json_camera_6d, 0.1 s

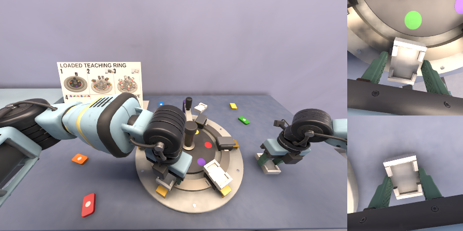R 364 182 446, 0 75 66, 100 0 1, 47. L -14 181 359, 0 75 66, 87 33 -37, 62. Base. Head 0 41. Camera 448, 0 -75 -66
{"right": {"position": [0.364, 0.182, 0.446], "rotation": [-0.006, -0.659, 0.752, 1.000, 0.000, 0.008], "gripper": 0.047}, "left": {"position": [-0.014, 0.181, 0.359], "rotation": [0.500, -0.575, 0.647, 0.866, 0.332, -0.374], "gripper": 0.062}, "base": [0.000, 0.000, 0.000], "head": [0.001, 0.722]}

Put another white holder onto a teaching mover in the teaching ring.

{"right": {"position": [0.360, 0.171, 0.439], "rotation": [0.037, -0.658, 0.752, 0.999, 0.028, -0.025], "gripper": 0.038}, "left": {"position": [-0.016, 0.169, 0.350], "rotation": [0.500, -0.576, 0.647, 0.866, 0.332, -0.374], "gripper": 0.062}, "base": [0.000, 0.000, 0.000], "head": [0.003, 0.722]}
